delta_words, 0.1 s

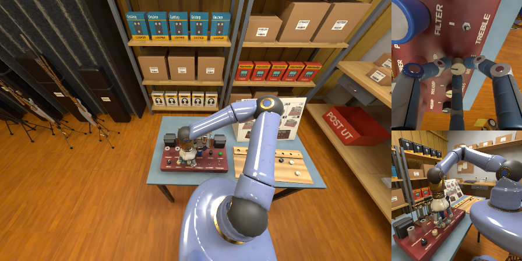R -38 712 326, 2 100 -4, -34 -3 -94, 24, tips 0 -18 147, 17 11 147, -18 11 147. Base. Head 0 52. Camera 794, 0 79 61, 100 0 0

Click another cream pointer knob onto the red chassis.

R up 18 open 11t500492500i506503500m495503500 B500500500
